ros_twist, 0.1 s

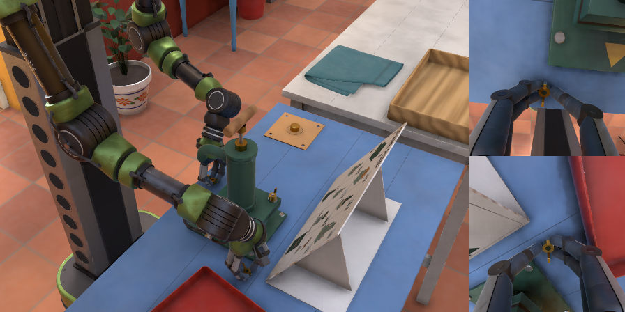R 576 -128 779, 0 0 -100, -42 -91 0, 12, tips 0 -16 145, 12 13 146, -12 14 147. L 323 86 778, 0 0 -100, 0 -100 0, 11, tips 0 13 146, 12 -13 146, -12 -16 147. Base. Camera 953 -737 1737, -43 64 -64, 84 55 -1

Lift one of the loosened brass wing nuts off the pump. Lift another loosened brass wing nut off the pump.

right_twist: {linear: {x: 0.001, y: -0.004, z: 0.068}, angular: {x: 0.00, y: 0.00, z: 0.00}}
right_gripper: {position: 0.021}
right_thumb: {thumb_x: 0.000, thumb_y: -0.054, thumb_z: 0.000}
right_index: {index_x: 0.000, index_y: 0.061, index_z: 0.001}
right_middle: {middle_x: 0.000, middle_y: 0.052, middle_z: 0.001}
left_twist: {linear: {x: -0.003, y: -0.004, z: 0.072}, angular: {x: 0.00, y: 0.00, z: 0.00}}
left_gripper: {position: 0.021}
left_thumb: {thumb_x: 0.000, thumb_y: 0.062, thumb_z: -0.005}
left_index: {index_x: 0.000, index_y: -0.056, index_z: 0.001}
left_middle: {middle_x: 0.000, middle_y: -0.053, middle_z: -0.005}
cmd_vel: {linear: {x: 0.000, y: 0.000}, angular: {z: 0.00}}
